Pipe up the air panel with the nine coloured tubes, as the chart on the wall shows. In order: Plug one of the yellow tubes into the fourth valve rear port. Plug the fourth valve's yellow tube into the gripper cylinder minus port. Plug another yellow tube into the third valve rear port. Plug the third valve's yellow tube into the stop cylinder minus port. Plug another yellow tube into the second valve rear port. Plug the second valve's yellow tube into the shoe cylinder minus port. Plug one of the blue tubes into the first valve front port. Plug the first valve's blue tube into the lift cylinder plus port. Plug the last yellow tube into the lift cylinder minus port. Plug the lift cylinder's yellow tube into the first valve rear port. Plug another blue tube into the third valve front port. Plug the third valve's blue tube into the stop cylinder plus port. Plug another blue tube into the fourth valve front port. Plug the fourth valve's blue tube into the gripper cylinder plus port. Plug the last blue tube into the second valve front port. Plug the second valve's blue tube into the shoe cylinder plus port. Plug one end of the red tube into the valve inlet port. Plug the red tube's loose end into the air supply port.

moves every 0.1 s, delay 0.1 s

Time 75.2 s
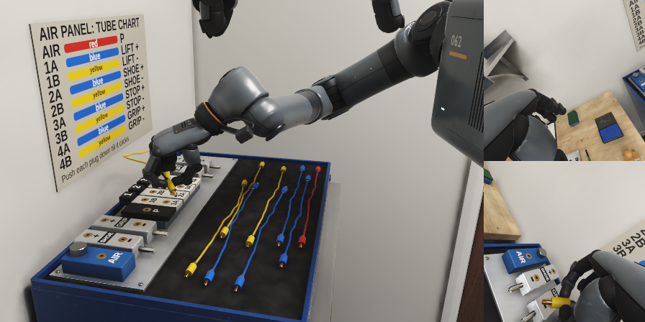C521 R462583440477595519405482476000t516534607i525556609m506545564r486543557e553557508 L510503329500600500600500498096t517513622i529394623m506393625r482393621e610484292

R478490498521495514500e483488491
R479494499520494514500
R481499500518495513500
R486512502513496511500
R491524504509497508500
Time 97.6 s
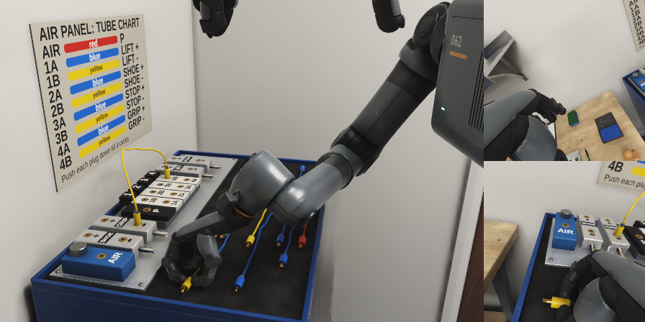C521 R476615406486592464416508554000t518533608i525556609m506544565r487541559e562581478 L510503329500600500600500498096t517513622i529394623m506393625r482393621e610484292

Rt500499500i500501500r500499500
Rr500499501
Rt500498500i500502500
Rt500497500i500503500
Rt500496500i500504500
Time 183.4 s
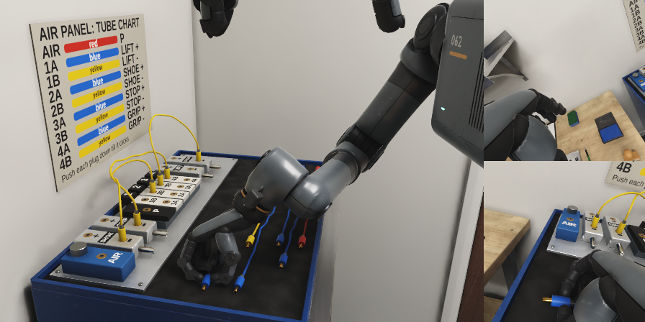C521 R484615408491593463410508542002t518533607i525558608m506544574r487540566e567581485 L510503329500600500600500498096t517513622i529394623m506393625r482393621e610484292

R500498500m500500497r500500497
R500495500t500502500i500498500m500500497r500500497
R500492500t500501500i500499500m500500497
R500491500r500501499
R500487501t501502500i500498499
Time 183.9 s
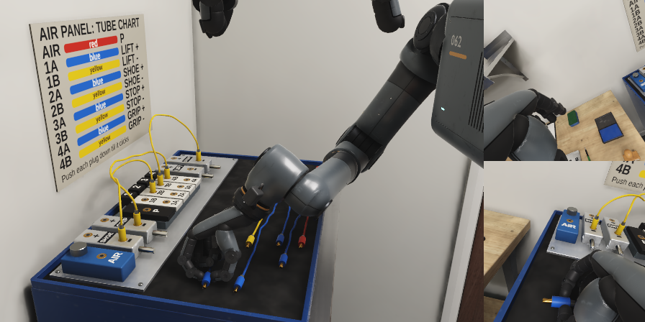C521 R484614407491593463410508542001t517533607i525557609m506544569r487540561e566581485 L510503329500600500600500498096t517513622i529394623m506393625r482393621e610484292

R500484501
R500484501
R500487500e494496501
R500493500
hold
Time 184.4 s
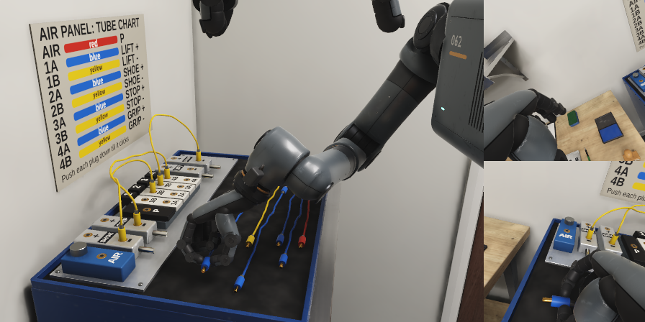C521 R484606408491592463410508542001t518533607i525557609m506544568r487541561e564580485 L510503329500600500600500498096t517513622i529394623m506393625r482393621e610484292

R500500500
hold
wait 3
R499500500
hold
hold
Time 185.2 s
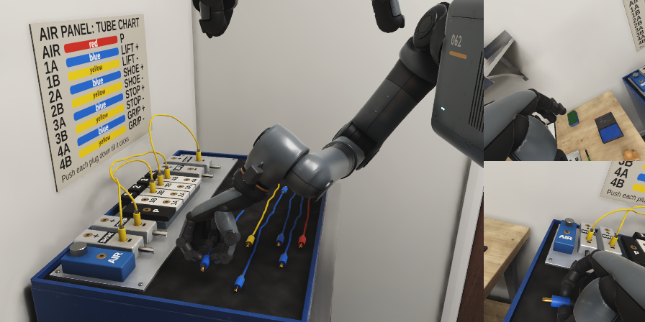C521 R483606408491592463410508542001t518533607i525557609m506544568r487541561e564580485 L510503329500600500600500498096t517513622i529394623m506393625r482393621e610484292

hold
R498487506501497500500t500503499i500497499
R495474514503494500500r500500499
R491464522504491500500t500504498m500500499
R488460530506488500500r500501498
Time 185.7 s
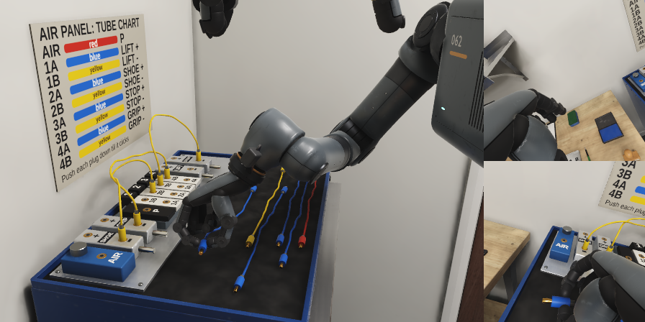C521 R482598411493594465407507537001t517533607i525557609m506544568r487541560e562578487 L510503329500600500600500498096t517513622i529394623m506393625r482393621e610484292

R483466540511484502500i500497499m500500498e485475530
R479477548516481503500
R478483551518480505500
R479486550519481507500t501504499i500496498
R482488544521484509500t501505498i499495497m500501499r500500499
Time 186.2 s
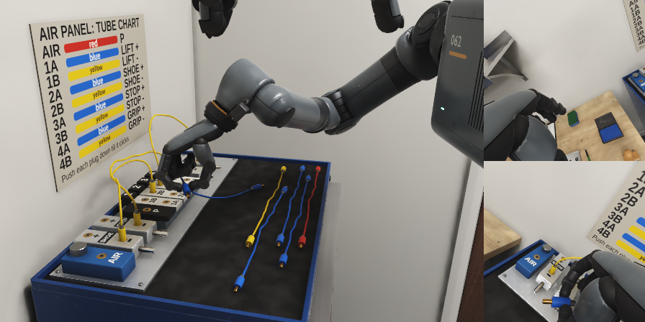C521 R473584434497599486400498509000t517534607i525557609m506544566r487542559e556565503 L510503329500600500600500498096t517513622i529394623m506393625r482393621e610484292

R485489538523486510500i500494497m500501498r500500498
R487491535523487512500t502506498
R487492534522488513500t502507497i500493497
R489498530522489513500m500500499r500501499e509484518
R490505526521491513500t502508497
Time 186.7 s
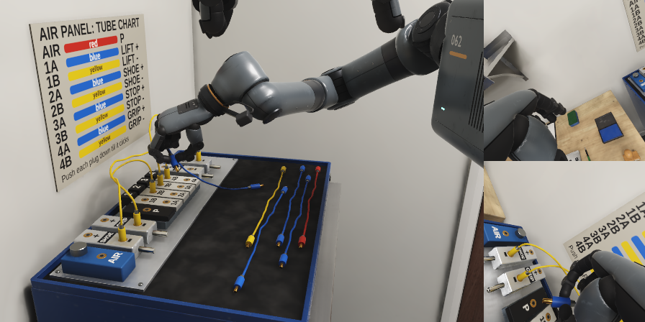C521 R463577459474593528405481475000t517534607i525556609m506545564r487542557e559554516 L510503329500600500600500498096t517513622i529394623m506393625r482393621e610484292

R492518518518493513500
R495529509515495513500t502507497
R496534505513496512500i500494497
R497533504512496511500
R498526503510497509500t502508497i500493496
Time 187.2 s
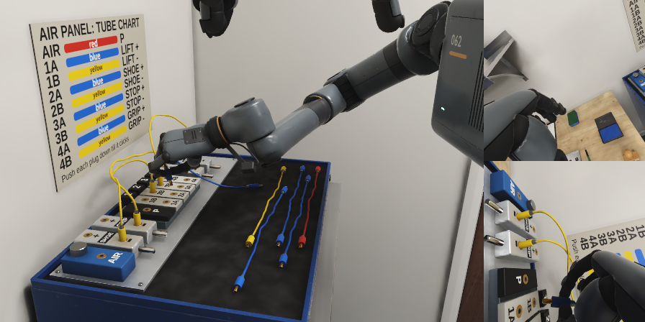C521 R459589467451571550414472456000t517534607i525556609m506545563r486543556e564555519 L510503329500600500600500498096t517513622i529394623m506393625r482393621e610484292

R499519502507498507500t502507497
R499510501504499504500t502505498i500496498
Rt502503499i500497499r500499501
R500500500m500500501
Rt501504498m500499502r500499502
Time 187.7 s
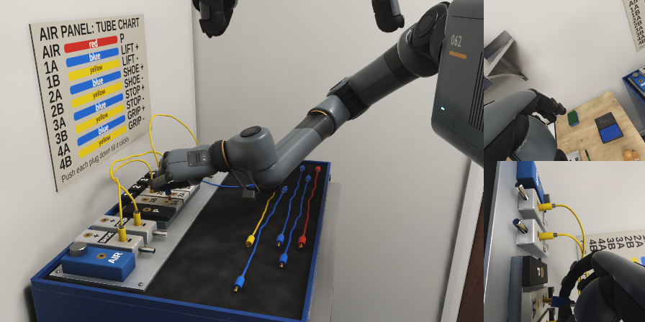C521 R458596468444562555418470451001t517534607i525557609m506545563r486543557e566560517 L510503329500600500600500498096t517513622i529394623m506393625r482393621e610484292

Ri500496498
hold
R500499501
hold
hold
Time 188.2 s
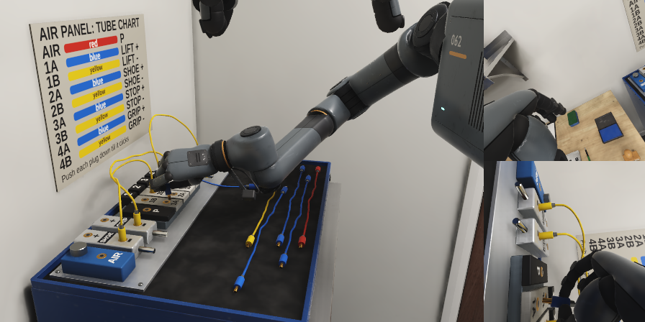C521 R458595469444562555418470451000t517534607i525557610m506544565r487542558e567560517 L510503329500600500600500498096t517513622i529394623m506393625r482393621e610484292

hold
R498502502501500501500i500495497
R496504504501500502500t501505498m500501499r500500499
R497504504501500502500
R498502502500500501500
R499502501m500500499r500501499e498498501
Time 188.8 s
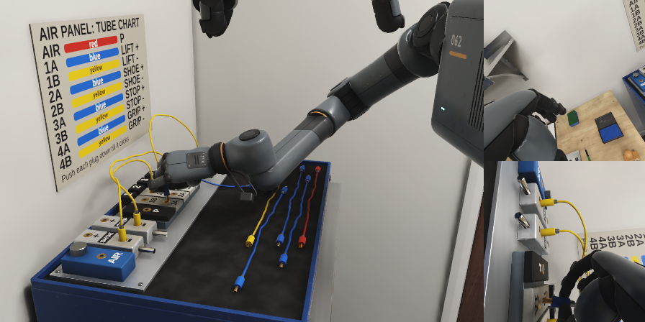C521 R457597470443560556419468451000t517534607i525557609m506545565r487542558e567560517 L510503329500600500600500498096t517513622i529394623m506393625r482393621e610484292

R499502501
R498502502
R498502501
R498502501
hold
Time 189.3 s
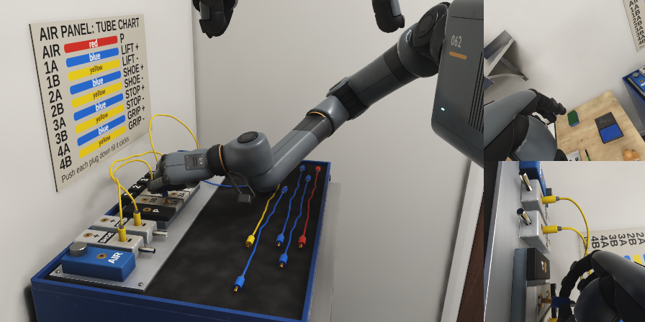C521 R456598471443560556419468451000t517534607i525557609m506545564r486543557e566560517 L510503329500600500600500498096t517513622i529394623m506393625r482393621e610484292

R501501499
R503501497
R504501496
R504501495
R503502495t502506497i499494497
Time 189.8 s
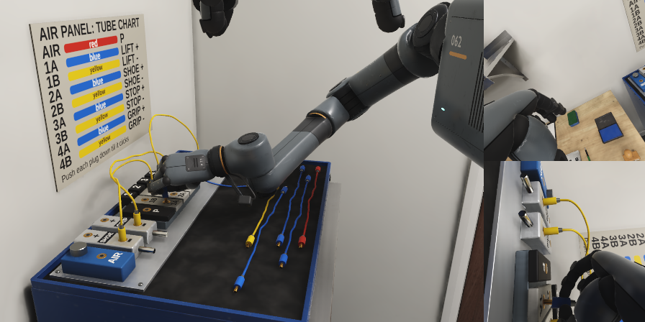C521 R456598470443560556419468451000t516534607i525557609m506545564r486543557e566560516 L510503329500600500600500498096t517513622i529394623m506393625r482393621e610484292

R502503496t503507497i500493497
R501504498t503509496i499492496
R500506499i499491495
Rt503511495i499490494
hold
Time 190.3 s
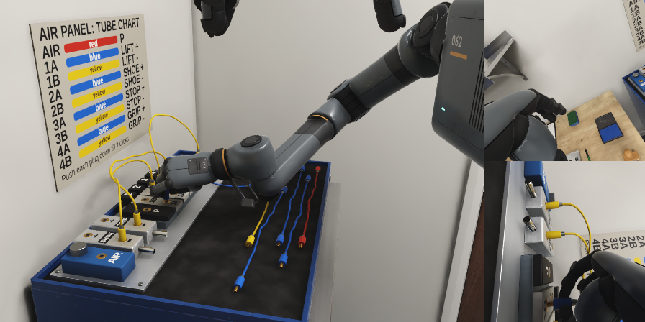C521 R457599468443560556419468451000t516534607i525557609m506545564r486543557e566561515 L510503329500600500600500498096t517513622i529394623m506393625r482393621e610484292

hold
hold
hold
hold
R500501500t503509496i499491495
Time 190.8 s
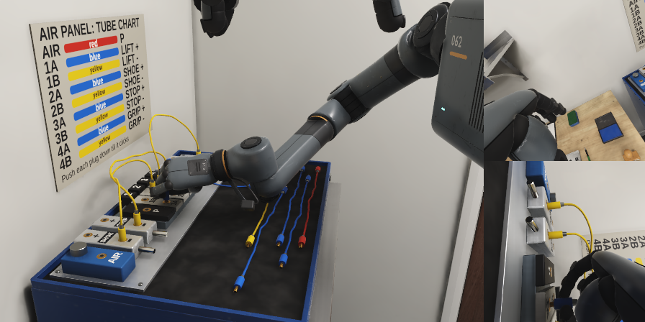C521 R457600468443560556419468451000t515534607i525556609m506545564r486543557e566561515 L510503329500600500600500498096t517513622i529394623m506393625r482393621e610484292

R500499500t503505498i500496497m500499504r500498503
Rt502499500i500502499m500499509r500499505
Rt502497500i500505500m500500508r500497507
R499497501497500499500t502496500i500506500m500500506r500498507
R499495501494499497500m500500504r500499505
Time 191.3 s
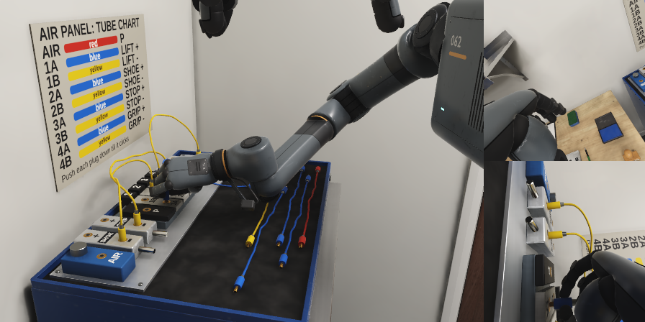C521 R457600468443560556419468451000t516534607i525558609m506544570r487542560e567561516 L510503329500600500600500498096t517513622i529394623m506393625r482393621e610484292

R499493502491499494500t500499500i500501500r500500503
R498491502489499493500
R498490501489498493500
R499491501490498493500
R499493501491499495500
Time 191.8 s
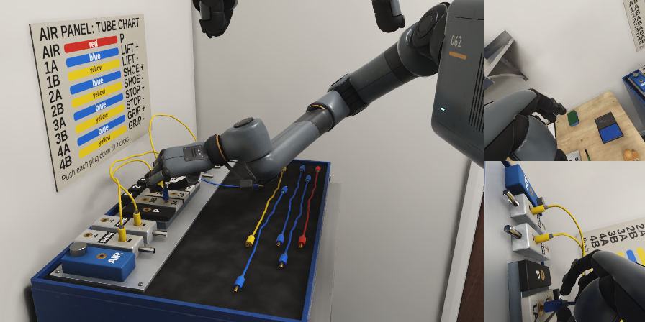C521 R457596469449574543417469455006t517531607i525562609m506544575r487540567e567557519 L510503329500600500600500498096t517513622i529394623m506393625r482393621e610484292

R499495501494499497500
R500498501497500498500
hold
R500500500
hold
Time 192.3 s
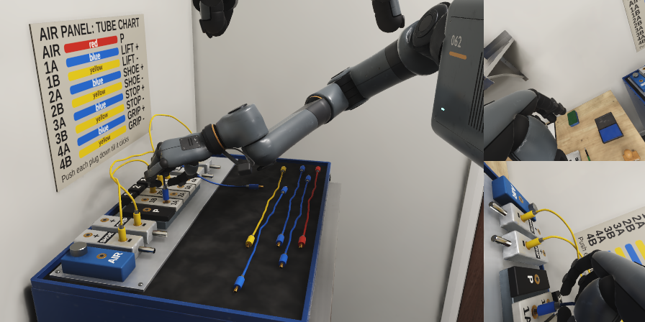C521 R456594469453581535415469457006t517531607i525562609m506544575r487540567e567555521 L510503329500600500600500498096t517513622i529394623m506393625r482393621e610484292

Rt500503500i500497500
R500502501t500505500i499495500
R499503502t500505500
R499503502i499495500
Rt500503500i499495500
R500502500t500497500i499495500
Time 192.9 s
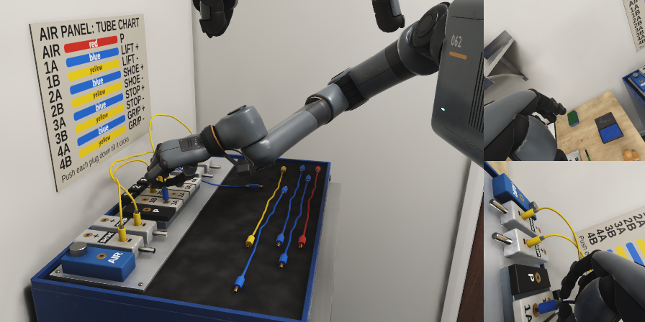C521 R456595469453581535415469457000t517536607i525556609m506544575r487540567e567555521 L510503329500600500600500498096t517513622i529394623m506393625r482393621e610484292

Ri499495500
Rt501502499i500497498
R500502500t502509497i500494496m500500497r500500498
Rt502515494i499491493r500500497
R500502500i499490493m500500497
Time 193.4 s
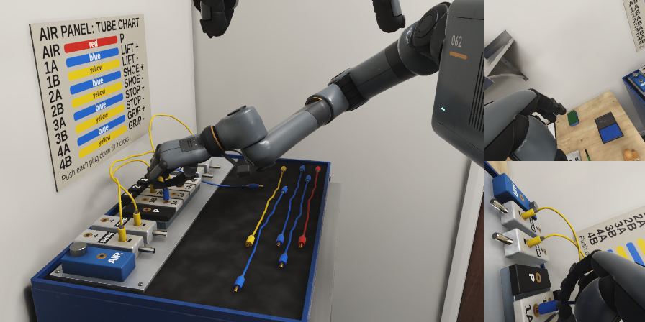C521 R456595469453581535415469457000t517535607i524552608m506544573r487540566e567555521 L510503329500600500600500498096t517513622i529394623m506393625r482393621e610484292

R500505500i499491494m500500497r500500497e499498500
R500508500i499490494m500500497r500500497
R501511502m500500497
R501513502m500500497r500500497
R500515503
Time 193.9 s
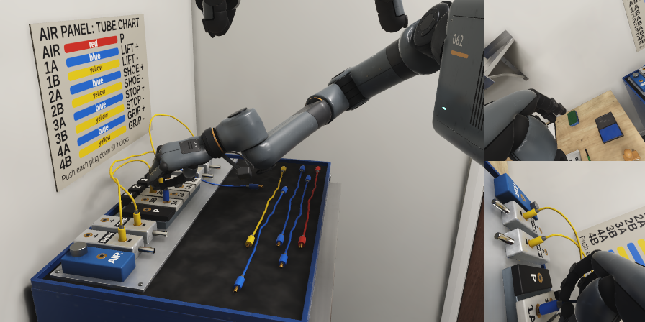C521 R456596469452580535416468457000t515538606i524552608m506544569r487540561e567555521 L510503329500600500600500498096t517513622i529394623m506393625r482393621e610484292

R499517503m500500497r500500497
R499516503
R500517503m500500497r500501498
R500517503
R500517503
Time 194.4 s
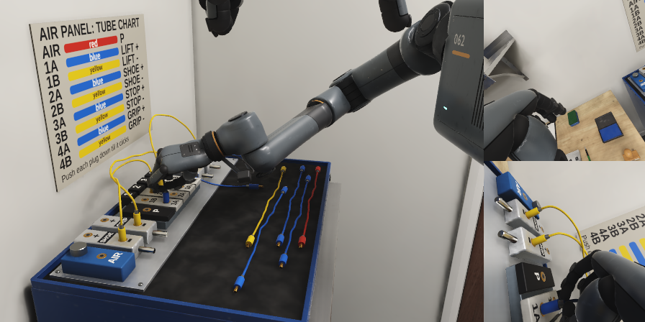C521 R456598469451580535416467457000t514539605i524552607m506544565r487541558e567556520 L511503329499600500600501498096t517513622i529394623m506393625r482393621e610484292

Rm500501499r500501499
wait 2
R500513503
R500510502
R500506502
R500502502
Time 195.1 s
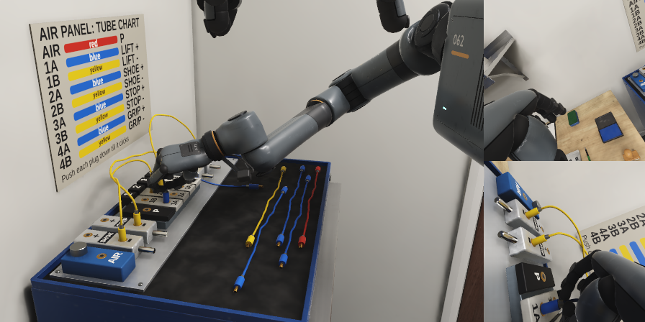C521 R456598469452581535415468457000t514539605i524552607m506545564r487542557e567556520 L510503329500600500600500498096t517513622i529394623m506393625r482393621e610484292

R500499501
R500497501
Rt504510495i499489493r500501500
R500498501500500500500
Ri499489493
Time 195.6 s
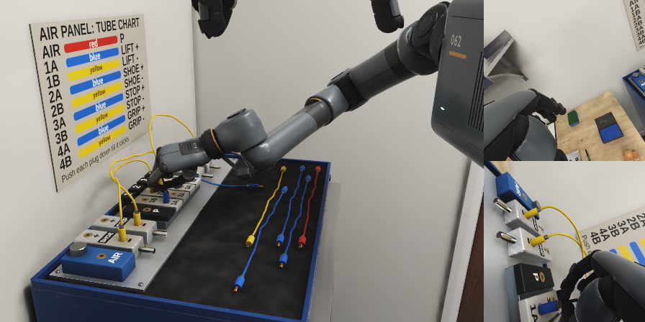C521 R456597469453581535415469457000t515539606i524551608m506545564r486542557e567555520 L509503329500600500600500498096t517513622i529394623m506393625r482393621e610484292

hold
Rt504511495
R500499501t504510496i499490494
R500500501t504504498i500497497m500499504r500499503
R502500500t503496500i501506499m500498507r500497507
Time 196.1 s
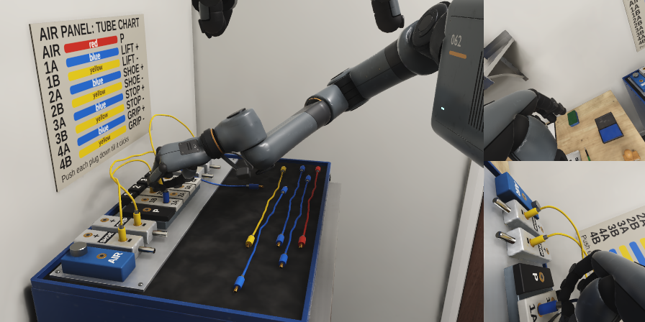C521 R456597469453581535415469457000t515539607i524551609m506545564r486543557e567555520 L510503329500600500600500498096t517513622i529394623m506393625r482393621e610484292

R505498496t502492501i501511500m500500507r500499506
R507494492499499499500t502491502i501511501m500500506r500499506
R509489490497498497500t501493501m500501505r500500505
R510483489495496494500t500497500i500502500m500500504
R513476488493494490500t500500499r500500502
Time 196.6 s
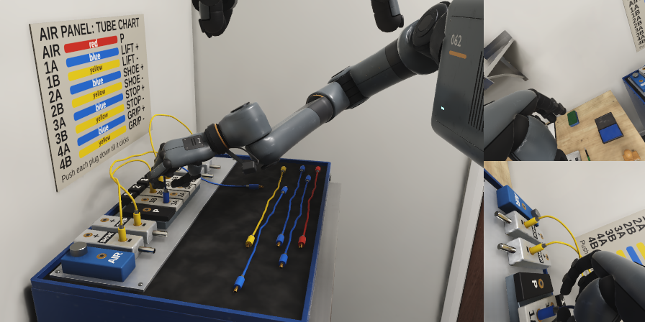C521 R459593466455583532415470456007t517530608i525563609m506544573r487540566e568554521 L510503329500600500600500498096t517513622i529394623m506393625r482393621e610484292

R516475491491491486500t500501500
R520483502490487483500
R521491512491485481500
R520498518492485481500
R519501520492486482500
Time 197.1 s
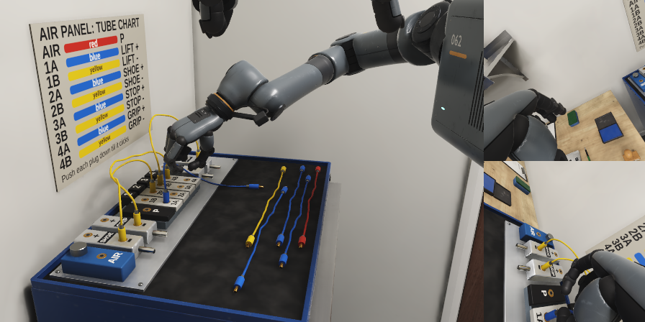C521 R470585465477597510419486442007t517530608i525562608m506544575r487540567e569535530 L510503329500600500600500498096t517513622i529394623m506393625r482393621e610484292

R517502522492487483500e505470506
R517502522492487483500e504485503
R518502522493484482500e499496500
R520502523494481482500e493503497
R520502522495478485500
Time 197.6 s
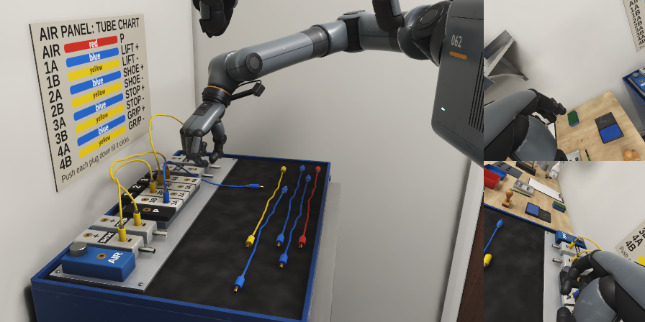C521 R481586476509599493436500423006t517530608i525562608m506544575r487540567e571522534 L510503329500600500600500498096t517513622i529394623m506393625r482393621e610484292

R519502520498475488500
R518503518500474491500
R517502517501473493500
R517503516502473494500
R517503517503473494500
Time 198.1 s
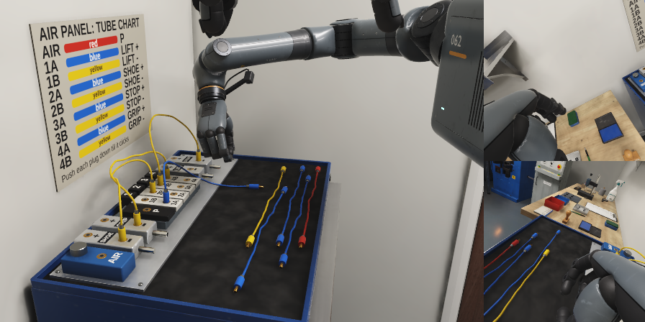C521 R493586486529596500479507402006t517530608i525562608m506544575r487540567e566526531 L510503329500600500600500498096t517513622i529394623m506393625r482393621e610484292

R517503517503473494500
R518503517503473494500e486499493
R517503515502473494500e489497494
R515503513502473495500
R510504509502473497500
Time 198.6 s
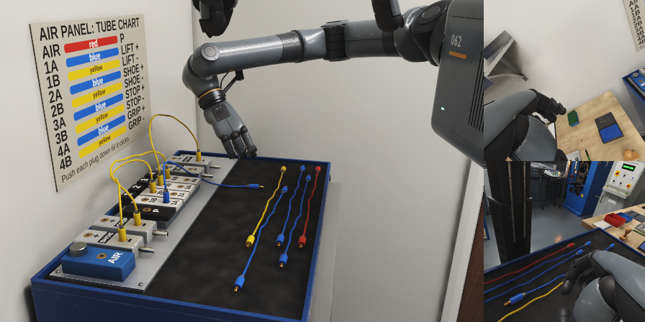C521 R502587494534592518525510404006t517530608i525562608m506544575r487540567e560526528 L510503329500600500600500498096t517513622i529394623m506393625r482393621e610484292

R505504504502473499500
R502504500501472500500e488500492
R502504498501473500500e488493493
R502503499501476500500e489490494
R501503499500479500500e491490495
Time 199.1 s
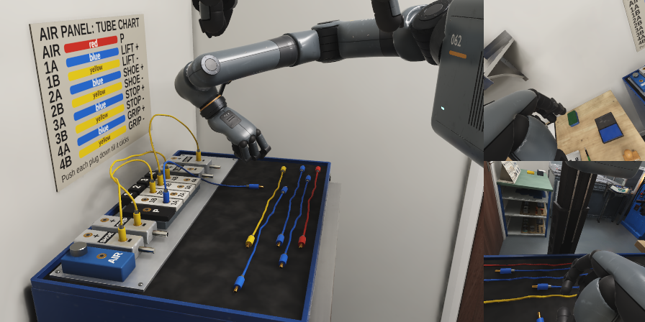C521 R505589497520591536573510432006t517530608i525562608m506544575r487540567e554526524 L510503329500600500600500498096t517513622i529394623m506393625r482393621e610484292

R501502500500484500500e494490497
R501502500500489500500
R501501500500494500500e498496499
hold
hold
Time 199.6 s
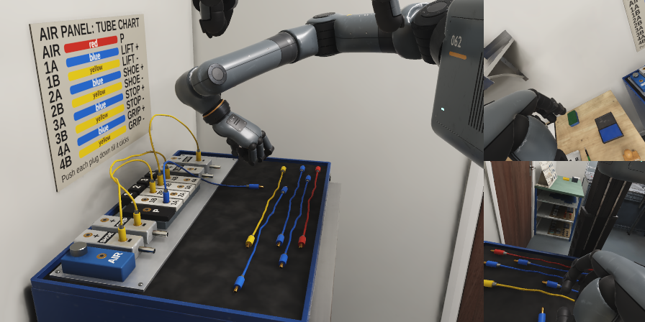C521 R505590497512591540586510451006t517530608i525562608m506544575r487540567e551522522 L510503329500600500600500498096t517513622i529394623m506393625r482393621e610484292

R500500500500500500500
hold
hold
R500501499
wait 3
R500500501500504500500
R499500502500509500500
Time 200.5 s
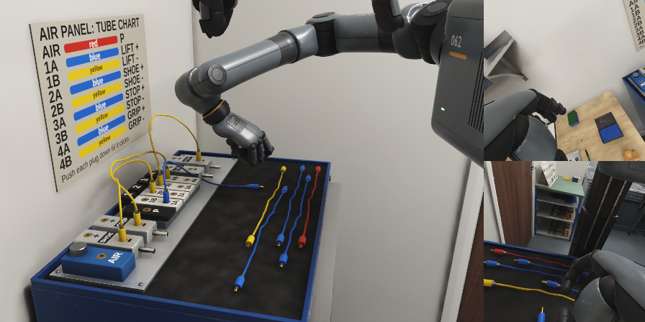C521 R505590497512591540586510451006t517530608i525562608m506544575r487540567e551522522 L510503329500600500600500498096t517513622i529394623m506393625r482393621e610484292

R498500504500515500500
R498500505500519500500
R497500505500522500500
R497500506500525500500
R497500507500527500500
